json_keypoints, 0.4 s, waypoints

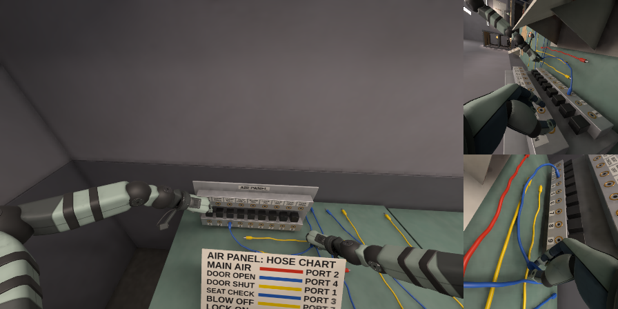R 512 -312 868, 30 -21 -93, 57 82 0, 2, tips 12 27 105, 13 48 106, 5 36 64, -9 35 48. L 507 159 1052, 50 0 -86, -1 100 0, 16, tips 12 -19 104, 13 -60 106, 5 -36 62, -9 -34 55. Base. Camera 142 9 1589, 81 9 -58, 11 -99 0
{"right": {"points": [475.3, -286.3, 979.2, 505.5, -320.9, 867.8, 518.1, -302.8, 867.8], "thumb": [12.0, 27.3, 104.8], "index": [13.3, 47.5, 106.3], "middle": [4.8, 36.4, 64.4], "ring": [-8.6, 35.4, 48.0]}, "left": {"points": [446.6, 158.4, 1156.0, 506.7, 176.7, 1052.2, 506.9, 140.4, 1052.2], "thumb": [12.0, -19.3, 104.2], "index": [12.9, -60.0, 105.6], "middle": [5.3, -36.4, 62.4], "ring": [-8.8, -33.7, 55.0]}, "base": [0.0, 0.0, 0.000]}

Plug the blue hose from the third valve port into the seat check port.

{"right": {"points": [480.2, -284.8, 972.7, 504.9, -317.3, 859.4, 517.7, -302.0, 859.5], "thumb": [11.2, 34.2, 102.8], "index": [14.4, 39.9, 104.0], "middle": [4.8, 36.4, 63.8], "ring": [-8.6, 35.6, 47.7]}, "left": {"points": [446.5, 158.4, 1156.0, 506.7, 176.8, 1052.2, 506.9, 140.5, 1052.2], "thumb": [12.2, -20.0, 104.3], "index": [12.8, -59.6, 105.5], "middle": [5.2, -36.6, 62.3], "ring": [-8.8, -33.6, 54.6]}}
